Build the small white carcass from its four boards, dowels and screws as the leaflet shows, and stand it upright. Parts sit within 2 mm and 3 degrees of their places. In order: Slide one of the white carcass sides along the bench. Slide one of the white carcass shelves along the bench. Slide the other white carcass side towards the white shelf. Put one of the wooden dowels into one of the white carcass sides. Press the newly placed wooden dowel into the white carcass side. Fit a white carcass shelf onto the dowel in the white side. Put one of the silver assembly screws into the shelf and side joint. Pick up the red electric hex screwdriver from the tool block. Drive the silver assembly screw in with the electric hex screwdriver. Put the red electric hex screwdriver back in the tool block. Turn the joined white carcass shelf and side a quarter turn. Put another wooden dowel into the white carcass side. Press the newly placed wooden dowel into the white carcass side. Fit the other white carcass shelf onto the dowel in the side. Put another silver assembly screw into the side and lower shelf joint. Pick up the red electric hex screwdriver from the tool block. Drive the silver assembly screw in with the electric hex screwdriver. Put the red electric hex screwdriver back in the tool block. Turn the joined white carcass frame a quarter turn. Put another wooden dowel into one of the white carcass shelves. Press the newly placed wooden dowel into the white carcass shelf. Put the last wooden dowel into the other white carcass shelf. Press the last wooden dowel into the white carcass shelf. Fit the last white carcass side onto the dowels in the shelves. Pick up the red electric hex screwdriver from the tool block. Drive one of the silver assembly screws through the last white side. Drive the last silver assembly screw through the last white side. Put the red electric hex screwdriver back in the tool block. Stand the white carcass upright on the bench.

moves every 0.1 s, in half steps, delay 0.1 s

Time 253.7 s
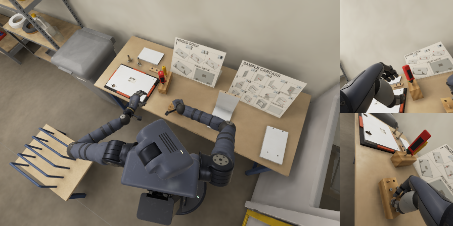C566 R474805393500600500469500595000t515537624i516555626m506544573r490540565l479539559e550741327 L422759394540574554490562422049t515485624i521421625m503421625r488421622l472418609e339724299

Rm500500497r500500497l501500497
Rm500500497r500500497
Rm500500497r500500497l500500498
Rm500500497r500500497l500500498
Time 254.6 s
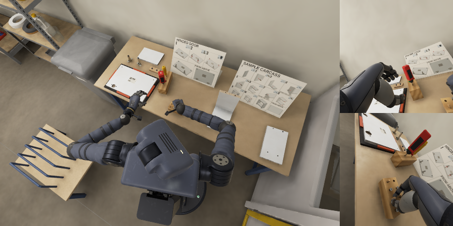C566 R474805392500600500469500595000t515537624i516556626m506544565r491541558l479540553e550741327 L422759394540574554490562422049t515485624i521421625m504421625r488421622l472418609e339724299

R500488500
R500488500m500501499r499501499l500501499
R502486500
R502482500
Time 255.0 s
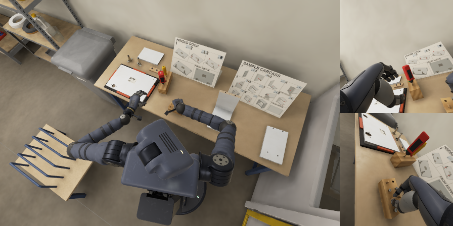C566 R474803392500600500469500595000t515537624i516556626m507544563r490542557l478541551e550740328 L422759394540574554490562422049t515485624i521421625m503421625r488421622l472418609e339724299

R500480500
R500484500
Re503492505
hold
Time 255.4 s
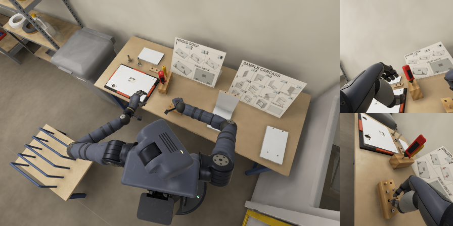C566 R474799392500600500469500595000t515537624i516556626m507545563r490542556l478541551e551739328 L422759394540574554490562422049t515485624i521421625m504421625r488421622l472418609e339724299

hold
R500488500
R502478498
R514472493502502500500
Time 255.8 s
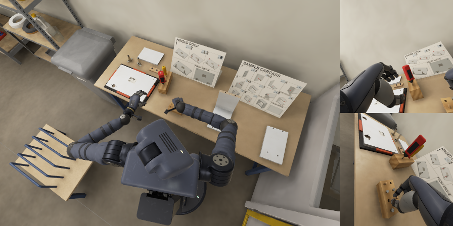C566 R475798392500600500469500595000t515537624i516556626m507545563r490542556l478541551e552738329 L422759394540574554490562422049t515485624i521421625m503421625r488421622l472418609e339724299

R531474482502504498500
R552480470504506499500
R570488460504508499500e565494463
R584494453504510499500e576492453
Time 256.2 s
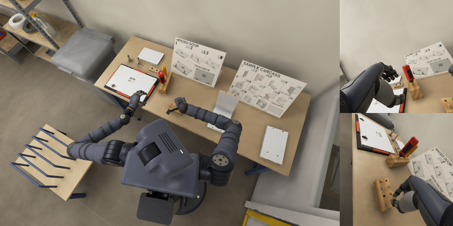C566 R481792389501600502472498596000t515537624i516556626m507545563r490542556l478541551e559737326 L422759394540574554490562422049t515485624i521421625m504421625r488421622l472418609e339724299

R591498448504510499500e578490441
R594502447502508498500e578488433
R593504449502508498500e572484432
R593506449502510498500e567480429
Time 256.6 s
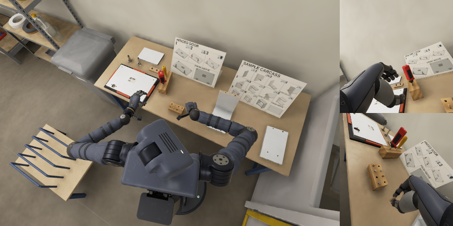C566 R501792378502600505479495598000t515537624i516556626m507545563r490542556l478541551e577735313 L422759394540574554490562422049t515485624i521421625m504421625r488421622l472418609e339724299

R591508448500510498500e563474426
R593510449500510498500e557468427
R593512449502510498500
R591516448502512498500
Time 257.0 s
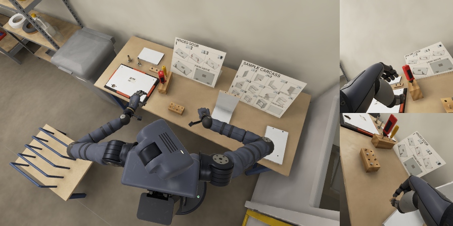C566 R522793367503600507486494599000t515537624i516556626m507545563r490542556l478541551e591729297 L422759394540574554490562422049t515485624i521421625m504421625r488421622l472418609e339724299

R591518450503514497500
R589522450503516497500
R586526451503518497500
R573530459505518497500
